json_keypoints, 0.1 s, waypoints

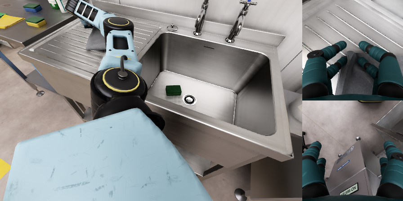R 418 -242 1033, 0 0 -100, 0 100 0, 112, tips 19 -66 131, 19 66 131, -19 66 131, -19 -66 131. L 53 952 945, 21 75 -62, 98 -17 13, 21, tips 19 19 131, 19 -19 131, -19 -19 131, -19 20 131. Camera 77 71 1301, 20 56 -80, 94 -34 0
{"right": {"points": [418.1, -241.4, 1153.3, 417.9, -307.4, 1033.4, 417.8, -175.7, 1033.2], "thumb": [18.6, -65.9, 131.1], "index": [18.6, 65.8, 131.2], "middle": [-18.6, 65.8, 131.2], "ring": [-18.6, -65.8, 131.2]}, "left": {"points": [27.2, 862.2, 1020.1, 73.0, 948.9, 947.8, 32.5, 955.9, 942.4], "thumb": [18.6, 18.8, 131.1], "index": [18.6, -18.9, 131.0], "middle": [-18.6, -19.1, 130.9], "ring": [-18.6, 19.6, 131.2]}}

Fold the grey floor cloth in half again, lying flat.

{"right": {"points": [418.2, -242.1, 1153.1, 418.0, -308.0, 1033.2, 418.0, -176.3, 1033.1], "thumb": [18.6, -65.8, 131.2], "index": [18.6, 65.7, 131.2], "middle": [-18.6, 65.7, 131.2], "ring": [-18.6, -65.7, 131.2]}, "left": {"points": [30.4, 860.2, 1037.8, 75.8, 947.3, 965.8, 35.4, 954.0, 960.2], "thumb": [18.7, 18.9, 131.1], "index": [18.6, -18.8, 131.6], "middle": [-18.6, -18.9, 131.0]}}
